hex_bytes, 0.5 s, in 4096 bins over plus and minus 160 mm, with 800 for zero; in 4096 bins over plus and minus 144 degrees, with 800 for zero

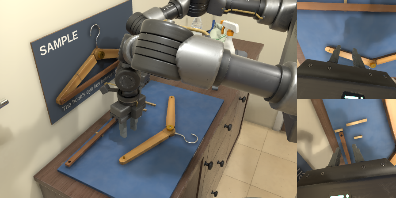R -65 596 903, -10 99 6, 87 12 -48, 36. L -67 594 695, -4 100 3, 65 1 76, 36. Camera 675, 0 56 83, 100 0 0

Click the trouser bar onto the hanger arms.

7F77F0804800801802ABAA3C44B8357F581E514AC1
